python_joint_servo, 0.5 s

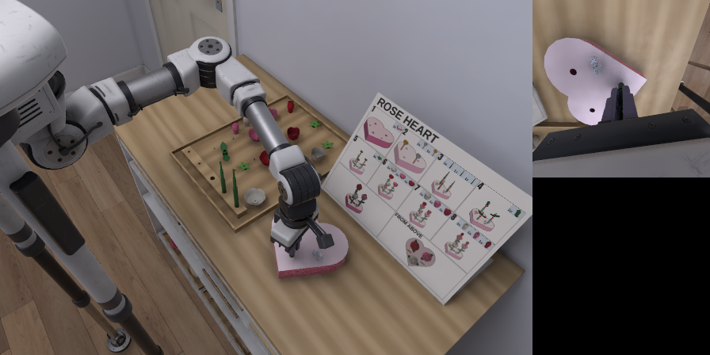R joints 14 93 99 108 90 81 -27, 419 -442 80, 0 0 -100, -100 10 0, 7. Torso joints 689. Base. Camera 3 -637 858, 55 35 -76, 54 -84 0
arm.servo_j([0.252, 1.616, 1.722, 1.887, 1.572, 1.414, -0.468])
arm.gripper.move(0.007)
torso.move(0.689)
base.move(0.000, 0.000, 0.000)

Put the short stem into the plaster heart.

arm.servo_j([0.253, 1.610, 1.729, 1.885, 1.579, 1.408, -0.468])
arm.gripper.move(0.018)
